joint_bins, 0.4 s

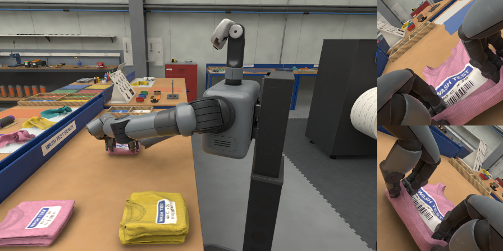R joints 43 24 -63 92 3 -105 105, 596 -83 36, 14 -14 -98, 71 -67 20, 1, tips 18 41 121, 25 59 124, 6 59 124, -13 54 121. L joints 72 23 -72 53 105 -41 -39, 701 -42 35, 4 -12 -99, -38 92 -13, 2, tips 18 -41 121, 25 -60 125, 6 -60 125, -13 -54 121. Torso joints 651. Base. Camera -117 872 606, 35 -87 -35, -93 -37 1

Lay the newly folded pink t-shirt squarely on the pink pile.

135 138 129 142 120 117 118 0 128 128 128 128 127 128 128 128 128 128 128 128 143 136 122 140 133 130 145 0 128 128 128 128 128 128 128 129 128 128 128 128 128 128 128 128
